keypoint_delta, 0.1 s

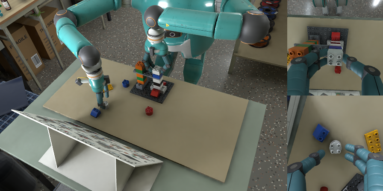R -226 731 634, 0 100 0, -6 0 100, 43, tips 0 -31 145, 12 30 146, -12 29 146. L 3 646 713, 0 100 2, 88 1 -47, 26, tips 0 22 145, 12 -22 146, -12 -22 147. Base. Camera 784, -6 75 66, 100 8 0

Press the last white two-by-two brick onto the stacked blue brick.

R500500500500500495499500504t500500500i500500500m500499500 L500506500487500507513500493t500487495i500510497m500510497 B500500500
